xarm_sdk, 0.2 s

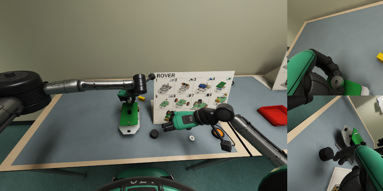R 319 -162 882, 27 6 -96, -6 100 5, 80, tips 15 -1 124, 24 94 125, 6 94 126, -10 40 66, -21 39 60. L 477 66 906, -1 -1 -100, -69 -72 1, 18, tips 15 -30 124, 23 -63 125, 6 -64 125, -10 -43 56, -22 -42 51. Base. Head -2 42. Camera 117 -2 1341, 68 -2 -73, -3 -100 0
right.set_servo_cartesian([318.9, -162.1, 882.4, 177.0, 15.8, -177.3])
right.set_gripper_position(707)
right.move_thumb(14.9, -0.9, 124.4)
right.move_index(23.8, 94.0, 125.4)
right.move_middle(6.1, 94.0, 125.6)
right.move_ring(-9.7, 40.2, 65.7)
right.move_little(-21.4, 38.9, 59.8)
left.set_servo_cartesian([477.4, 66.1, 905.8, 179.3, 0.0, -43.7])
left.set_gripper_position(163)
left.move_thumb(14.6, -29.9, 124.0)
left.move_index(23.3, -63.0, 125.1)
left.move_middle(5.7, -63.6, 125.0)
left.move_ring(-9.8, -42.6, 55.7)
left.move_little(-21.7, -41.6, 50.9)
base.move(0.0, 0.0, 0.0)
head.move(-1.7, 42.5)

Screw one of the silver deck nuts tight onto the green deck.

right.set_servo_cartesian([319.4, -162.3, 882.1, 177.0, 15.8, -177.3])
right.move_thumb(15.0, -0.8, 124.4)
right.move_index(23.8, 94.2, 125.4)
right.move_middle(6.1, 94.2, 125.6)
right.move_ring(-9.7, 40.1, 65.0)
right.move_little(-21.6, 38.8, 59.4)
left.set_servo_cartesian([477.4, 66.3, 899.5, 179.2, 0.1, -43.7])
left.set_gripper_position(28)
left.move_thumb(14.6, -40.0, 121.0)
left.move_index(22.6, -58.7, 123.9)
left.move_middle(5.6, -57.3, 123.1)
left.move_ring(-9.9, -42.6, 55.8)
left.move_little(-20.9, -40.8, 51.8)
base.move(0.2, 0.0, 0.0)
